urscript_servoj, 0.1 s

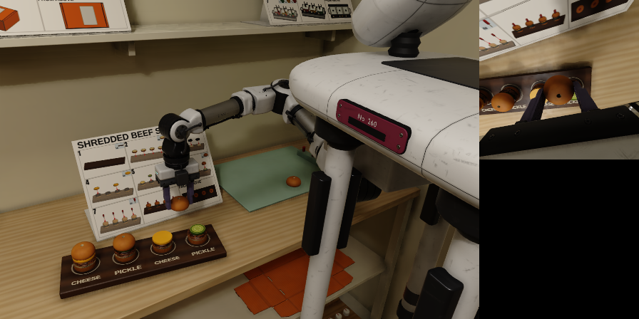R joints 2 108 -90 112 -73 83 -79, 500 372 126, 0 0 -100, 14 -99 0, 54. Torso joints 648. Base. Camera -354 518 673, 84 -32 -43, -35 -94 2
servoj([0.0416, 1.8859, -1.5682, 1.9576, -1.2781, 1.4529, -1.3819])
rq_move(130)
set_torso([0.648])
set_base([0.000, 0.000, 0.0000])

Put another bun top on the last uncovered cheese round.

servoj([-0.0913, 1.8806, -1.5933, 1.9052, -1.2826, 1.4412, -1.3060])
rq_move(138)
